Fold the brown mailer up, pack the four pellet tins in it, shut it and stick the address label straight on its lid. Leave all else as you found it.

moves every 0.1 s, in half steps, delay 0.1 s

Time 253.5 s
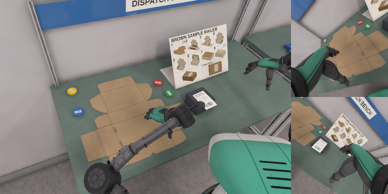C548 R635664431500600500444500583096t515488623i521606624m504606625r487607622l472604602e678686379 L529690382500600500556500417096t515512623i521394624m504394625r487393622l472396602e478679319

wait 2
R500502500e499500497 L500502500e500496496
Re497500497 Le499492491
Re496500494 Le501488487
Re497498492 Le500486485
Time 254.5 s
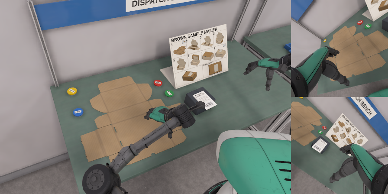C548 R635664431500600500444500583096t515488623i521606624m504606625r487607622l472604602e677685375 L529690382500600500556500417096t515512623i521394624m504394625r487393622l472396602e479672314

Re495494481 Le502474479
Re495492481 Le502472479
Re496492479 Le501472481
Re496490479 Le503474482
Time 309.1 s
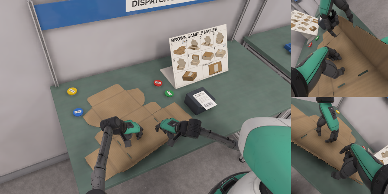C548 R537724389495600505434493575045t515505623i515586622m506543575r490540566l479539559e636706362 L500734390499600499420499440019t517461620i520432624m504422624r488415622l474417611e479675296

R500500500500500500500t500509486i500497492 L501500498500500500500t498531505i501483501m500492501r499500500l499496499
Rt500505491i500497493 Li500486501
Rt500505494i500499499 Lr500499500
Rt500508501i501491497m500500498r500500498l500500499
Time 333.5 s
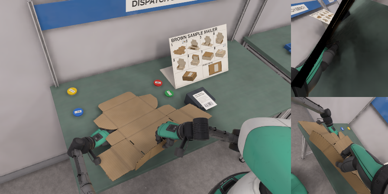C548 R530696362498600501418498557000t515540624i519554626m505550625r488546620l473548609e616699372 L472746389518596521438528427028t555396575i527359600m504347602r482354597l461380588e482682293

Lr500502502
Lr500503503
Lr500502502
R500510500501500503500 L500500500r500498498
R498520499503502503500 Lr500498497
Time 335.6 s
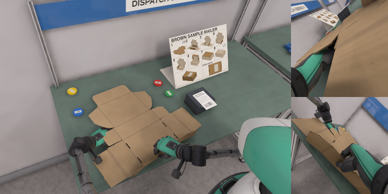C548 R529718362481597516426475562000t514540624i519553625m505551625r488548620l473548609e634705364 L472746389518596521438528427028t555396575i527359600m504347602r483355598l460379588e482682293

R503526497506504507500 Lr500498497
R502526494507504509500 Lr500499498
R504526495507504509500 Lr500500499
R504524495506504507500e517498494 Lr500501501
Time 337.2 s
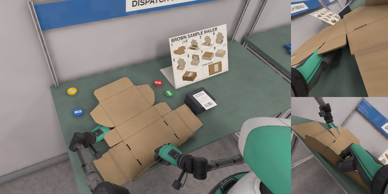C548 R529726361474594523430466563000t514540624i521553626m505551625r488548620l473548609e639705361 L471746396518596521437528427028t555396575i527359600m504347602r483355597l460379588e488677307

L500500504
hold
hold
R497500501497502497500t501518492i499486494r501497499
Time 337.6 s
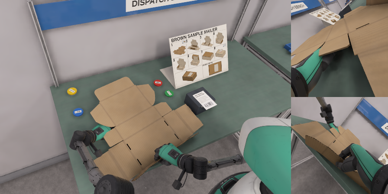C548 R529726361474594523430466563000t514540624i521553626m505551625r488548620l473548609e639705361 L471746396518596520437527427028t555396575i527359600m504347602r483355597l460379588e489676308

R495502502494504493500t500506498i500495498m500499500r500499500
R493502506492504493500t500499500i500501500m500501500r500501500
R493502508492506493500l500501500
R493502508492506493500i500502500m500502500r500502500l500502500
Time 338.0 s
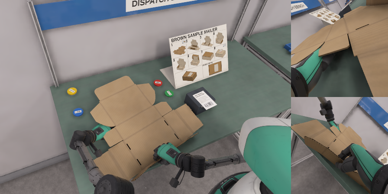C548 R528726362480596519431472567001t515537624i521554626m505552625r488549620l473549609e636706361 L471746396518596520437527427028t555396575i527359600m504347602r483355597l460379588e489676308

R493502508490506492500m500501500r500501500l500501500
R494502509491506490500t500498499i500504500m500504500r500504500l500504500
R494502509493506491500i500504500m500505500r500505500l499505500
R493502508493506491500t500491500i500509500m500510500r500511500l499514501
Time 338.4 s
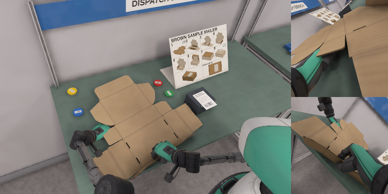C548 R527727364487598514432481571005t515536623i521557626m505556625r488552620l473552609e631707361 L471746396518596520437527427028t555396575i527359600m504347602r483355597l460379588e489676308

R493502508490506492500t500487501i500513500m500513500r500515501l499517501
R493504506492506493500t500483501i500517500m499513500r500519501l500519501 L500498500
R496506505492506493500t500482500i500518500m499514500r500520501l501520500
R497508503492504493500t500485500i500515500m499516500r500513501l501515500
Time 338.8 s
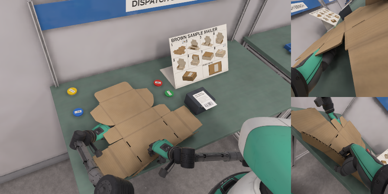C548 R526728365493599509435489575038t515519624i521574625m504571625r488572621l472574610e627707360 L471746396518596520437527427028t555396575i527359600m504347602r483355597l460379588e489676308

R497508503493504495500t500491500m500513500r500511500
R498508506493504495500i500505500l500506499
R498506506493504495500i500503500
R497502503495504496500
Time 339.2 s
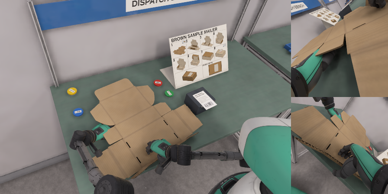C548 R526730365497600503436495577058t515510624i521583625m504583625r488583622l473585609e624707360 L471746396518596520437527427028t555396575i527359600m504347602r483355597l460379588e489676308

R499500502499502497500l500501500
R500500500
hold
Rt501499500i500502500m500501500r500502500l500501500
R500504500
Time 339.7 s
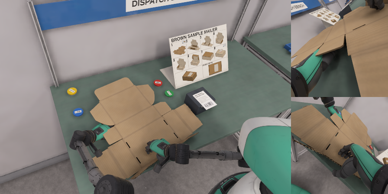C548 R526730366498600503437496578059t515510624i521584625m504583625r488583622l472586609e623707360 L471746396518596520437527427028t555396575i527359600m504347602r483355597l460379588e489676308

R500506500t501497500i501504500m500503500r500503500l500503500
R500508500t500498500l500502500
R500508500498500499500t500498500i500504499m500503500r500503500l500502500
R501510498t500498500i500504499l500501500
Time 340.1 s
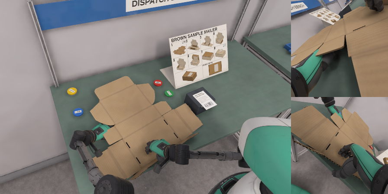C548 R526731366498600503437496578064t515508624i521587625m504586625r488586622l472589609e624708359 L471746396518596520437527427028t555396575i527359600m504347602r483355597l460379588e489676308

R500510500t500497500i500504499m500503500r500503500l500502499
R500510500i500504500
R502512501499500497500
R502512501i500504501m500503501
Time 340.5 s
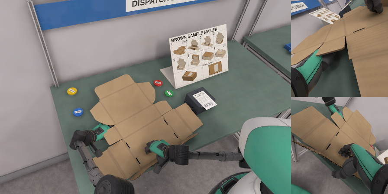C548 R526732365497600503437496578068t515505624i521589625m504588625r488589622l473588609e624708359 L471746396518596520437527427028t555396575i527359600m504347602r483355597l460379588e489676308

Rm500503501
hold
hold
Rm500503500
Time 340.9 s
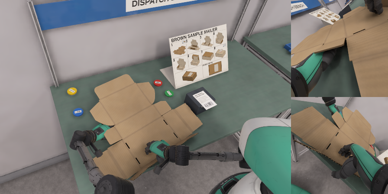C548 R526732365497600503437496577069t515505624i521590626m504589625r488589622l473588610e624708359 L471746396518596520437527427028t555396575i527359600m504347602r483355597l460379588e489676308

R499514502
R499518502
R501520503
R502522501 Lm501501502
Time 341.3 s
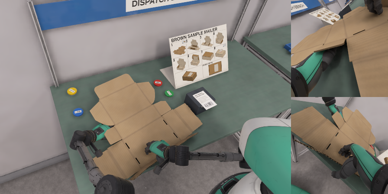C548 R525733365497600503437495577069t515505624i521589626m504589625r488589622l473588610e624708359 L471746396518596520437527427028t555396575i527359600m504347602r483355597l460379588e489676308

R502522501
R502522501m500503501
R501524503 Lm500499499
Ri501502500
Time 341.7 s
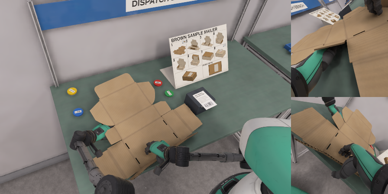C548 R525733365496600504437494577070t515505624i521590626m504589625r488589622l473588610e625708359 L471746396518596520437527427028t555396575i527359600m505348603r483355597l460379588e489676308

R502524501
Lt501500499
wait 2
R502526501 Lt500499499
R502530501
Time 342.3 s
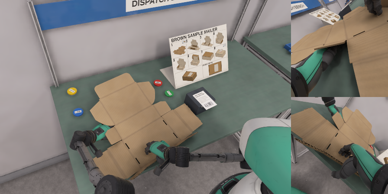C548 R525733365496600504437494578069t515505624i521589625m504589625r488589622l473588610e625708358 L471746396518596520437527427028t555396574i527359600m505347602r483355597l460379588e489676308

R502532501 Li500501500l500501500
R502532501 Lt500500499
R502534501 Lt501500499
Ri502503500m501504502 Lt501500499i500495494m499499499l499496495
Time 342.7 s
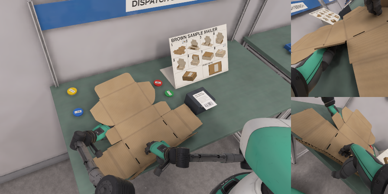C548 R525733365495600505437493578069t515505624i521589625m504589625r488589622l473588610e625708358 L471746396518596520437527427027t555396574i526362603m505347602r483355597l461382591e489676308

R504536501
hold
hold
hold
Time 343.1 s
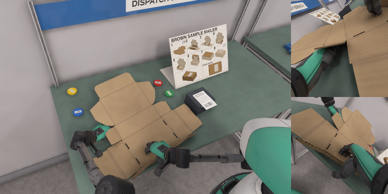C548 R525734366494600506437492578069t515505624i521589625m504589625r488589622l473588610e626708358 L471746396518596520437527427028t554396575i526359601m504346601r483355597l460380588e489676308

hold
Lt503500499m501500500
Rm500505503
Lm501501501
hold
L498496506t500499499
L497490507t502500499
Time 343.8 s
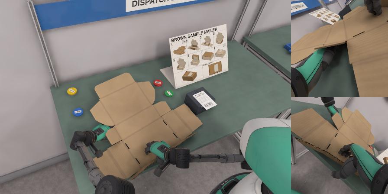C548 R525734366494600506437492578069t515505624i521589625m504589625r488589622l473588610e625708358 L471746396518596520437527427028t556396575i526359601m505347602r483355597l460380588e489676308

Rm500506503 L496486509501502498500
L497482512501504498500t500499498
R502536501 L497482514t500499498
L497484512t501499498e500488511
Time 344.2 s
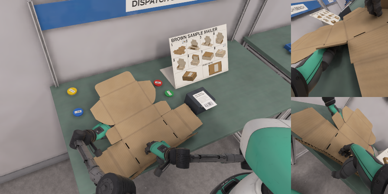C548 R525733366494600506438491578070t515505624i521590625m504590625r488589622l473588610e625708358 L471744397518596521436528428029t557397575i526359601m505347602r483355597l460379588e490674311

L498484510498502499500t500499498e497492503
Rm500504503 L500484506499504497500t499498497
L502484505499504497500t499498497
Ri502500500 L503484503
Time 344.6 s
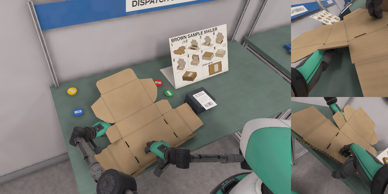C548 R525733366494600507438491578071t515505624i521591625m504591625r488589622l473588610e625708358 L472741398519596521434528430029t557397575i526359601m505347602r483355597l460379588e490673312

R502538501 L506486502498502499500t500498497
Rm500504503 L506488500498504499500
Ri502500500 L508488501
R504540500i502500501 L511490500498506499500
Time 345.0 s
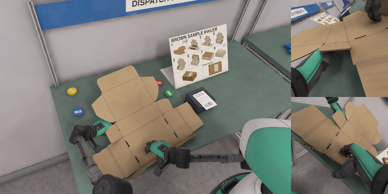C548 R525732366494600507438491578070t515505624i521590625m504589625r488589622l473588610e625708358 L473738398519596520433528431028t555395574i526359601m505347602r483355597l460379588e486675307

R504538500 L513490499498508499500
L513492499500508500500t502500498
Rm501505503 L514494497500508500500
R503538499 L515496495500508500500
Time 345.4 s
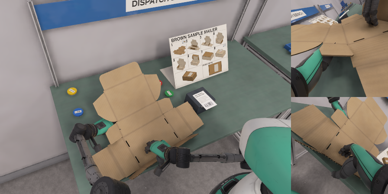C548 R525732366494600507438491578069t515505624i521590625m504589625r488589622l473588610e625708359 L475736397520596520430528434026t551394574i526359600m505347602r483355597l460379588e485675306

L515498495500508500500t508502498
L515500495499508502500t510503499
Ri502500500m501506503 L513500494499508502500t512503499
Lt514504498
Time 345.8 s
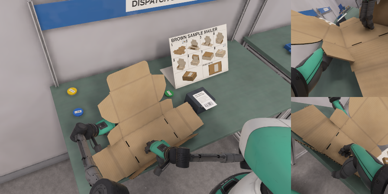C548 R525732366494600507438491578069t515505624i521589626m504589625r488589622l473588610e625708359 L477735396522596518427528437026t547394575i526359600m505347602r483355597l460379588e485676304

Lt515504497
L503502499t512503497
Lt512503496l500501500
Lt512503496
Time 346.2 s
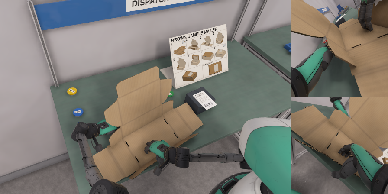C548 R525733366495600506438492578070t515505624i522590625m504589625r488589622l473588609e625708358 L478735396521596517427528438027t550395576i526359600m505347602r483355597l460379588e485676304

Lt515504496l500498497
Lt517505496
R505534498i500499500
R503528499i499500500
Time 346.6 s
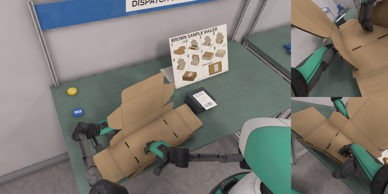C548 R525735366496600505437494578071t515505624i523590625m504592627r488589622l473588609e625708358 L479735396522596517427528438028t556396573i526359600m505347602r483355597l461380589e485676304

R503526497i498500500m500502501 Lt511505498
R503530499 Lt509504499
R503530499m500501501 L499504497t508503499
R503532499m500500501 L503504497499506502500t507503500
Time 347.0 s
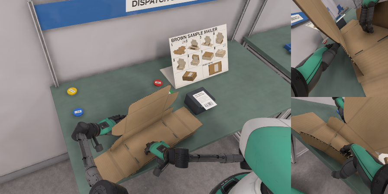C548 R525735366496600505437493578071t515505624i521590625m504592625r488589622l473588609e625708358 L479735396521596518427528438030t560398572i526359600m505347602r483355597l461380589e484676304

R505532498m500500502 L508504497499508502500i501500500
R505534498m501500502 L510504497499510502500t507503500
Rm501499502 L512506498499510502500t507503500
R505534498 L512508496499508502500t507503500i500500499
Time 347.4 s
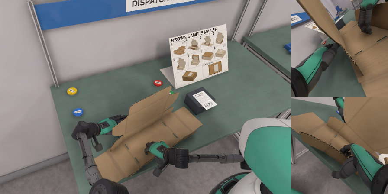C548 R525735366495600506437492578071t515505624i520589625m504592625r488589622l473588609e625708358 L480734395522596516424527441029t557397574i527360601m505347602r483355597l461380588e485675306

R505536498i501500500m501498503 L512512492499508502500t507502500
L510514491
Rm501497503 L512516492500506504500t508503500i500496496
L512516492500506504500i500494493
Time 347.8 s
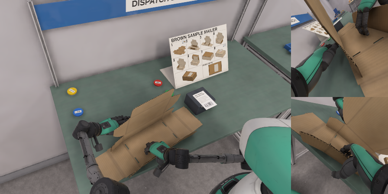C548 R525735366494600507437491578071t515505624i521589625m504592625r488589622l473588609e626708358 L482735394523596515422528443025t552395574i526362604m505347602r483355597l461379588e485676305

R505536498i501500500m501496503 L511518489500506504500t512505500
L509518488500506504500t512504500
Ri501500501 L509520488t512505501i500500499
Rm501495503 L510522487
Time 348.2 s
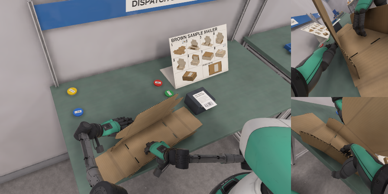C548 R525735366494600507438491578070t515505624i521589625m504591625r488589622l473588609e626708358 L483735393523596515421528445026t549393573i526359600m505347602r483355597l461379588e484677303

L510524487t514507502i500500499
L510524487i501496495
Rm500494503 L507524488t515507503
R505538498 L504524491
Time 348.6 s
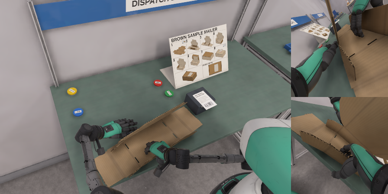C548 R525735366494600507438491578070t515505624i521589626m504591625r488589622l473589609e626708358 L485736391524596515421528446026t550394573i526361602m505347602r483355597l461379588e483679299

Lt510505503
R505534498i500500499 Lt505503502
R505536498i499500499 Lt503502501i500497496
L498506499t503503501
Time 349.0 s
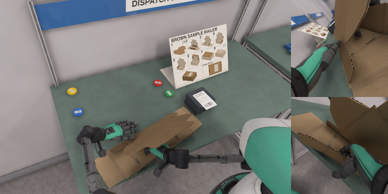C548 R525735366495600506437492577069t515505624i522589626m504589625r488590622l473589609e625708358 L486738390522596515420527446030t559398575i527360601m505347602r483355597l461379588e483680298

hold
Lt501501501
Lt499500501
L497506501t499499500
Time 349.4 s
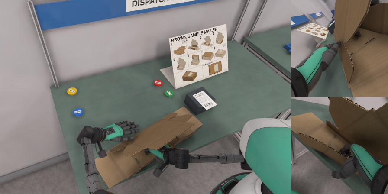C548 R525735366495600507437492577069t515505624i521589625m504589625r488590622l473589609e625708358 L486738389522596515420526446030t558398575i526360601m505347602r483355597l461379588e483680298

L500508500t497499500
L501508498t497499500l500501500
Rm500497503 L503508499t501500500
L502508501t501500500
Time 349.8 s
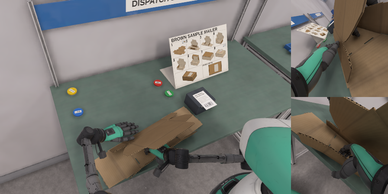C548 R525735366495600507437492577069t515505624i521589625m504589625r488590622l473589609e625708358 L486739389522596515420527446028t553396574i526360601m505347602r483355597l461381590e483680297

R505536498 Lt500500501l499496495
Lt499500501
Lt498500501
hold
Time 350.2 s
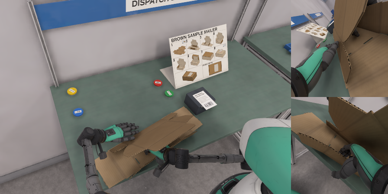C548 R525735366495600507437492577069t515505624i521589625m504589625r488590622l473589609e625708358 L486740389522596515420527446027t551395574i526360601m505347602r483355597l461380589e483681297

hold
hold
Rm500498503
L490498504497496501500
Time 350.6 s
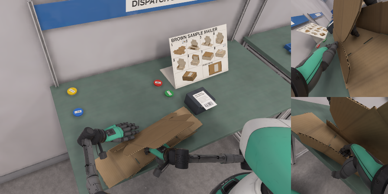C548 R525735366495600507437492577069t515505624i521589625m504589625r488590622l473589609e625708358 L486740389522596515420527446027t550394574i526359601m505347602r483355597l461379588e483681297

L477492508493490506500e486486497
L470488510493488508500
Rm500498504 L471490508495488507500t501500501
L475490509495490507500
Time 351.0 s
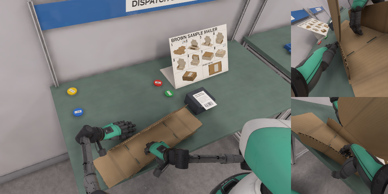C548 R525735366495600507437492577069t515505624i521589625m504589625r488590622l473589609e625709358 L482737390517598512423521440027t549394575i526359601m505347602r483355597l461379588e481678297

L477492508495490507500t502501500
L477494508495490507500t500501500
L475498507496490505500t501501500
L475498507496488505500t504501500
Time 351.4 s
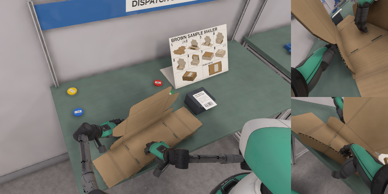C548 R525735366495600507437492577069t515505624i521589625m504589625r488590622l473589609e625709358 L477736391512599510427516433027t548395575i526359601m505347602r483355597l461379588e480676297

L475500507496488505500t504501500
Rm501499503 L472502506493486506500
L464508505491482507500t501500499
L461508501490480509500
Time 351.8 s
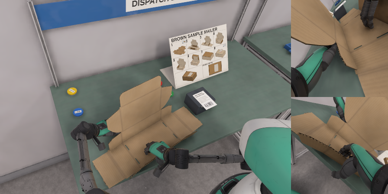C548 R525735366495600507437492577069t515505624i521589625m504589625r488590622l473589609e625709358 L471736391507600506434509425028t552395575i526359601m505347602r483355597l461379588e479675297

L461502495491484507500t502500500
L461496491493488506500t503501500
Rm500499504 L461494489493490506500t503501500
L463494485493494506500
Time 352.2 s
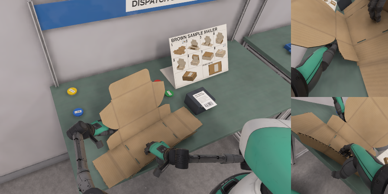C548 R525735366495600507437492577069t515505624i521589625m504589625r488590622l473589609e625709358 L463735389502600501442502419028t554396574i526359601m505347602r483355597l461379588e477673296

L465496480
L467498474l500501500
Rm500500503 L468500472
L468500472l499498497
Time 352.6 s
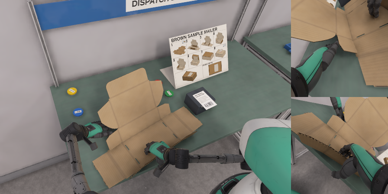C548 R525735366495600507437492577069t515505624i521589625m504589625r488590622l473589609e625709358 L457734384500600500443500418028t555396574i526359601m505347602r483355597l461381590e475672293

L467500474l499496495e490490483
L467498474
L467498474
L474502479
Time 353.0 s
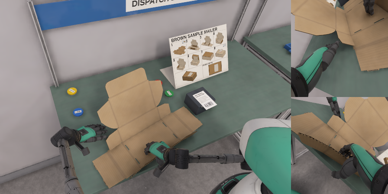C548 R525735366495600507437492577069t515505624i521589625m504590625r488590622l473589609e625708358 L451733378500600500442500418028t555396574i526359600m505347602r483355597l461380589e473670289

hold
hold
hold
L497502503
hold
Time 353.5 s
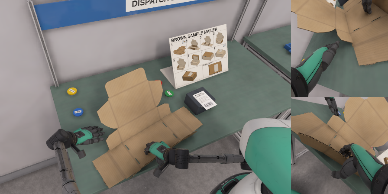C548 R525735366495600507437492577069t515505624i521589625m504590625r488590622l473589609e625709358 L449733376500600500442500418028t555396574i526359600m505347602r483355597l460380588e473670288

hold
Rm501500504 L496504505
L495506507
hold
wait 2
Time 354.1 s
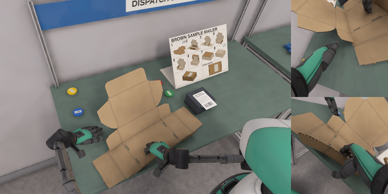C548 R525735366495600507437492577069t515505624i521589625m504590625r488590622l473589609e625709358 L449733377500600500443500418028t555396574i526359600m505347602r483355597l460379588e473670289

L505504493
L512506486
L515510480
L517510479
